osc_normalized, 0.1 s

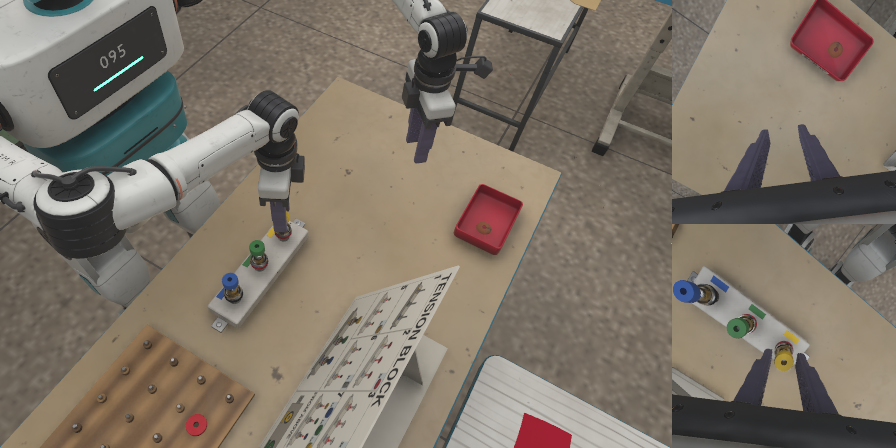R 404 69 88, 0 0 -100, -54 84 0, 37. L 534 338 130, 0 0 -100, 73 -68 0, 44. Base. Camera 801 -361 915, -30 48 -83, 82 58 3

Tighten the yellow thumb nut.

[0.000, 0.000, 0.000, -0.004, -0.005, 0.237, 0.43, 0.000, 0.000, 0.000, 0.000, 0.000, 0.000, 0.31, 0.000, 0.000, 0.000]
